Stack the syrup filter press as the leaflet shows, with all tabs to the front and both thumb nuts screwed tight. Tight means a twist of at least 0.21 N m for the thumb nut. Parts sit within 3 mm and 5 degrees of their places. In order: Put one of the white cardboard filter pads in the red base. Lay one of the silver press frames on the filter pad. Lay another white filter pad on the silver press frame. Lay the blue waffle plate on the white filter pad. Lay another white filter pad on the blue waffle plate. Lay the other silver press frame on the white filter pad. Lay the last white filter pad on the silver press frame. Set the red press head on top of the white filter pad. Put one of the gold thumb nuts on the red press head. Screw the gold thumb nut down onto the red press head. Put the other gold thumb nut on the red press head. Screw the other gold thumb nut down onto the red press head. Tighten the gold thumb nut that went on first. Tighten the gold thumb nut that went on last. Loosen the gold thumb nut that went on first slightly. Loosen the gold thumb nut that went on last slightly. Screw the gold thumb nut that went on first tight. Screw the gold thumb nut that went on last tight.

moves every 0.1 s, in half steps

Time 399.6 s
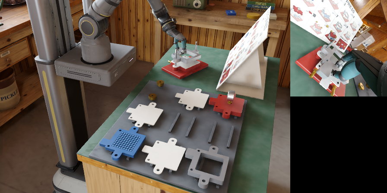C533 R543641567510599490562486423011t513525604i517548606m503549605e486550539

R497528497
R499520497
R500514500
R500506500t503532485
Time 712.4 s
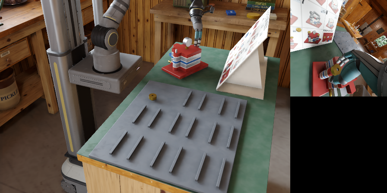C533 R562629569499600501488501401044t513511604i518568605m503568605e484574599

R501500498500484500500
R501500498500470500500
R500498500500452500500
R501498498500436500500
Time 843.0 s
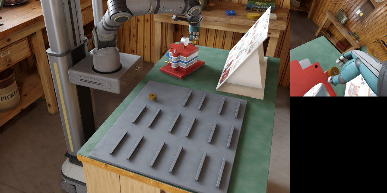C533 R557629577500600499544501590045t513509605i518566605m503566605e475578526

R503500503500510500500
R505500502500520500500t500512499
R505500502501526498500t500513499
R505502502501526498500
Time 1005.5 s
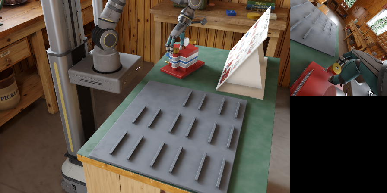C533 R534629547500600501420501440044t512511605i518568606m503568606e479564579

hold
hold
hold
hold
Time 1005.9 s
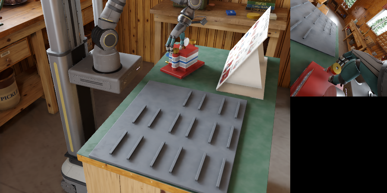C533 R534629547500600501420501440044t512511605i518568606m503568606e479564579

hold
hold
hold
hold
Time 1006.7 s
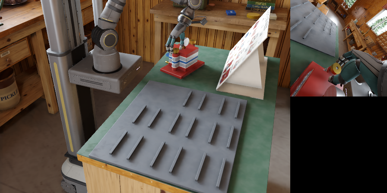C533 R534629547500600501420501440044t512511605i518568606m503568606e479564579

hold
hold
hold
hold
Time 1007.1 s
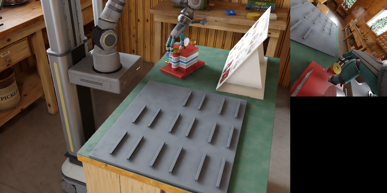C533 R534629547500600501420501440044t512511605i518568606m503568606e479564579

hold
hold
hold
hold
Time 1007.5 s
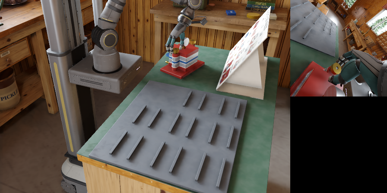C533 R534629547500600501420501440044t512511605i518568606m503568606e479564579

hold
hold
hold
hold
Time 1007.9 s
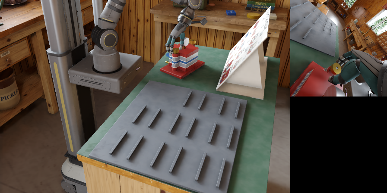C533 R534629547500600501420501440044t512511605i518568606m503568606e479564579

hold
hold
hold
hold
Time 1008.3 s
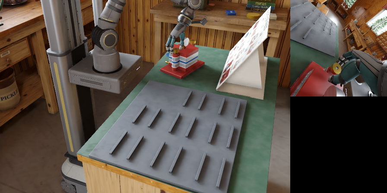C533 R534629547500600501420501440044t512511605i518568606m503568606e479564579

hold
hold
hold
hold
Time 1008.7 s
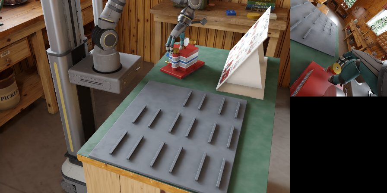C533 R534629547500600501420501440044t512511605i518568606m503568606e479564579

hold
hold
hold
hold
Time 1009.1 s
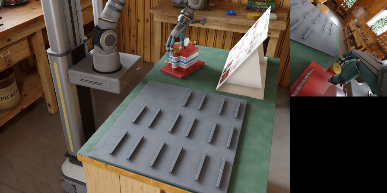C533 R534629547500600501420501440044t512511605i518568606m503568606e479564579

hold
hold
hold
hold
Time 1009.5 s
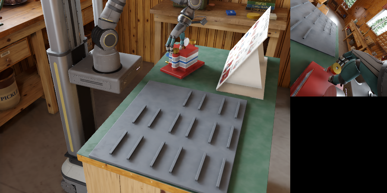C533 R534629547500600501420501440044t512511605i518568606m503568606e479564579

hold
hold
hold
hold
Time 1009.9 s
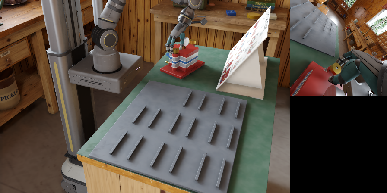C533 R534629547500600501420501440044t512511605i518568606m503568606e479564579

hold
hold
hold
hold
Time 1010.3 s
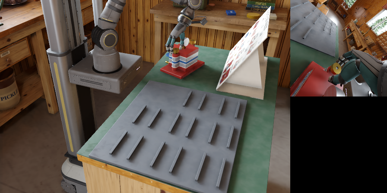C533 R534629547500600501420501440044t512511605i518568606m503568606e479564579

hold
hold
hold
hold
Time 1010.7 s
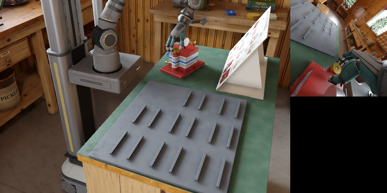C533 R534629547500600501420501440044t512511605i518568606m503568606e479564579

hold
hold
hold
hold
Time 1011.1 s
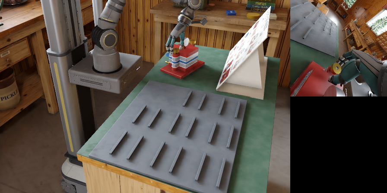C533 R534629547500600501420501440044t512511605i518568606m503568606e479564579

hold
hold
hold
hold
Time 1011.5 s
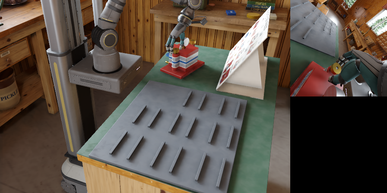C533 R534629547500600501420501440044t512511605i518568606m503568606e479564579

hold
hold
hold
hold
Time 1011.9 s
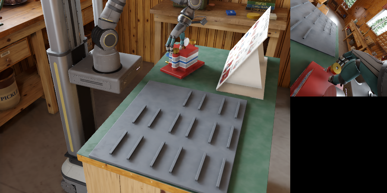C533 R534629547500600501420501440044t512511605i518568606m503568606e479564579

hold
hold
hold
hold
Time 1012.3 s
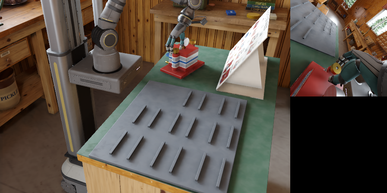C533 R534629547500600501420501440044t512511605i518568606m503568606e479564579

hold
hold
hold
hold
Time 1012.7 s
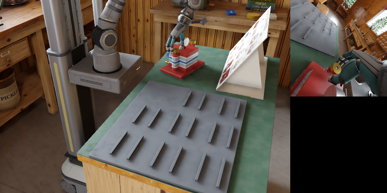C533 R534629547500600501420501440044t512511605i518568606m503568606e479564579

hold
hold
hold
hold
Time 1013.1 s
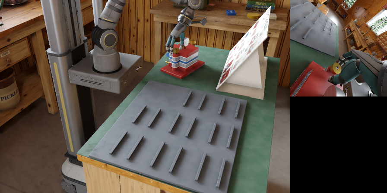C533 R534629547500600501420501440044t512511605i518568606m503568606e479564579

hold
hold
hold
hold
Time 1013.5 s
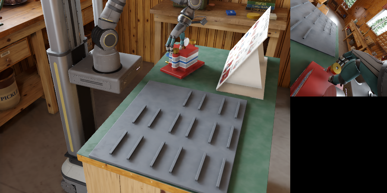C533 R534629547500600501420501440044t512511605i518568606m503568606e479564579

hold
hold
hold
hold
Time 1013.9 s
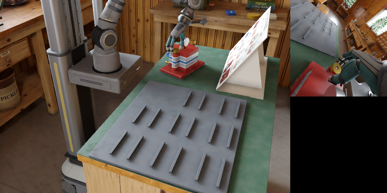C533 R534629547500600501420501440044t512511605i518568606m503568606e479564579

hold
hold
hold
hold
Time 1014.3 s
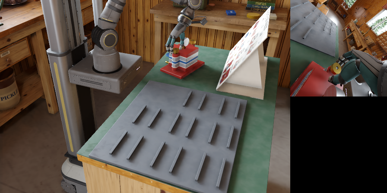C533 R534629547500600501420501440044t512511605i518568606m503568606e479564579

hold
hold
hold
hold
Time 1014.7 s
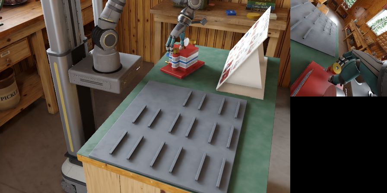C533 R534629547500600501420501440044t512511605i518568606m503568606e479564579

hold
hold
hold
hold
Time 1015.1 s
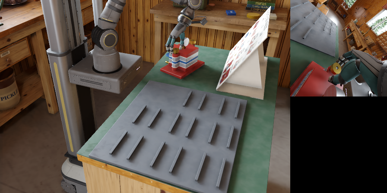C533 R534629547500600501420501440044t512511605i518568606m503568606e479564579

hold
hold
hold
hold
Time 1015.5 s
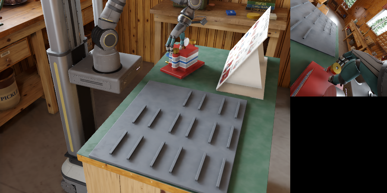C533 R534629547500600501420501440044t512511605i518568606m503568606e479564579

hold
hold
hold
hold
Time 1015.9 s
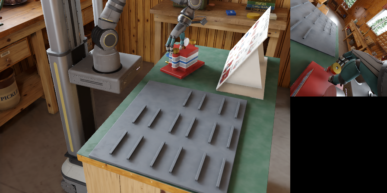C533 R534629547500600501420501440044t512511605i518568606m503568606e479564579

hold
hold
hold
hold
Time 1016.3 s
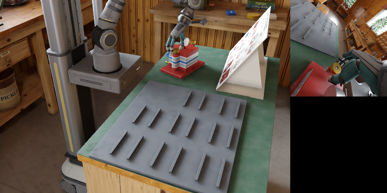C533 R534629547500600501420501440044t512511605i518568606m503568606e479564579

hold
hold
hold
hold
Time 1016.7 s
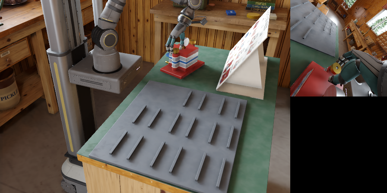C533 R534629547500600501420501440044t512511605i518568606m503568606e479564579

hold
hold
hold
hold
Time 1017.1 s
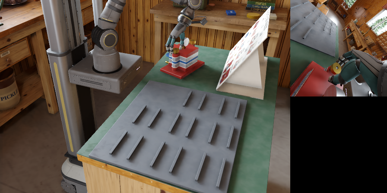C533 R534629547500600501420501440044t512511605i518568606m503568606e479564579

hold
hold
hold
hold
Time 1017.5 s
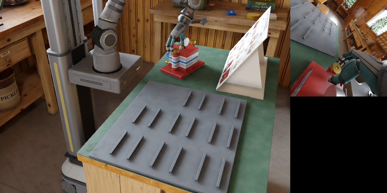C533 R534629547500600501420501440044t512511605i518568606m503568606e479564579

hold
hold
hold
hold
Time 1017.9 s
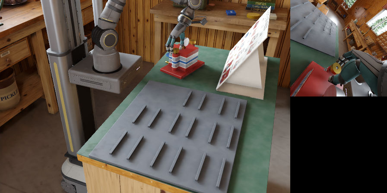C533 R534629547500600501420501440044t512511605i518568606m503568606e479564579

hold
hold
hold
hold
